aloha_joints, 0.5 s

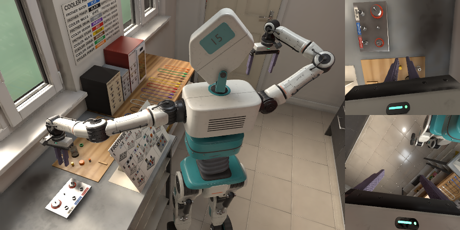R joints -4 124 33 107 -49 102 -146, 330 -344 417, 0 0 -100, 0 100 0, 128. L joints 87 106 -108 62 92 -76 -70, 131 780 74, -14 6 -99, 45 89 -1, 26. Torso joints 395. Base. Camera -815 407 1156, 74 -16 -65, -19 -98 3
[1.526, 1.853, -1.883, 1.086, 1.601, -1.323, -1.219, 0.20, -0.072, 2.159, 0.584, 1.875, -0.847, 1.785, -2.554, 1.00, 0.395, 0.000, 0.000, 0.000]

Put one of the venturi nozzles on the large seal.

[1.501, 1.781, -1.848, 1.079, 1.536, -1.289, -1.492, 0.22, -0.071, 2.159, 0.584, 1.876, -0.847, 1.786, -2.554, 1.00, 0.395, 0.000, 0.000, 0.000]
